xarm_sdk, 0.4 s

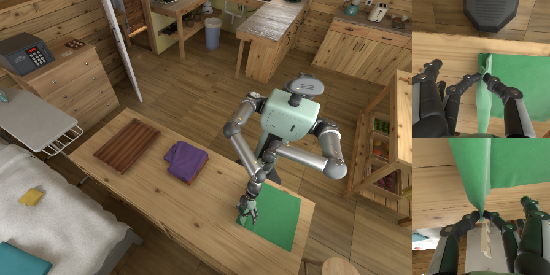R 684 9 132, 37 5 -93, -1 100 5, 0, tips 0 -11 146, 23 78 145, 0 7 148, -23 77 145. L 378 -11 133, 0 -7 -100, 2 100 -7, 0, tips 0 11 146, 23 -77 145, 0 -7 147, -23 -78 145. Base. Camera 1088 -38 1312, -53 -29 -80, -50 87 2
right.set_servo_cartesian([683.9, 8.7, 132.0, 177.0, 21.9, 179.3])
right.set_gripper_position(0)
right.move_thumb(0.0, -10.5, 145.5)
right.move_index(23.0, 77.7, 145.0)
right.move_middle(0.0, 6.9, 147.6)
right.move_ring(-23.0, 77.2, 144.7)
left.set_servo_cartesian([377.9, -11.4, 133.3, -175.9, 0.0, 179.0])
left.set_gripper_position(1)
left.move_thumb(0.0, 11.3, 145.7)
left.move_index(23.0, -77.5, 144.9)
left.move_middle(0.0, -6.6, 147.3)
left.move_ring(-23.0, -78.0, 145.3)
base.move(0.0, 0.0, 0.0)

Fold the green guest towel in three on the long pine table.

right.set_servo_cartesian([683.7, -27.0, 137.9, 176.9, 21.2, 179.3])
right.set_gripper_position(2)
right.move_thumb(0.0, 12.2, 133.1)
right.move_index(23.0, 77.8, 144.9)
right.move_middle(0.0, -28.0, 124.9)
right.move_ring(-23.0, 77.3, 144.6)
left.set_servo_cartesian([378.3, -45.7, 138.2, -175.8, 0.0, 179.0])
left.set_gripper_position(0)
left.move_thumb(0.0, -13.6, 132.2)
left.move_index(23.0, -77.6, 144.8)
left.move_middle(0.0, 28.0, 124.9)
left.move_ring(-23.0, -77.9, 145.3)
base.move(-0.1, -0.1, 0.0)
